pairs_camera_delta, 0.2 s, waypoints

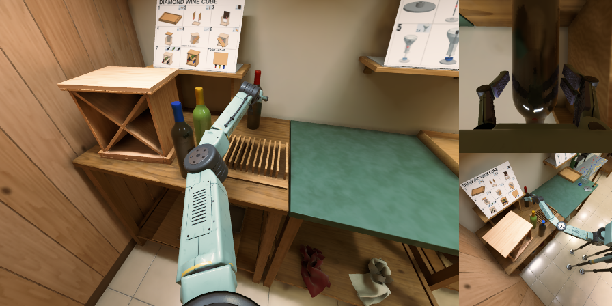R 135 -284 901, 24 -21 95, -96 -16 21, 94. Base. Camera 509, 0 -78 -63

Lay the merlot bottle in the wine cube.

position x=+2 y=-2 z=+7 rotation rx=+0.3 ry=-0.2 rz=-0.1
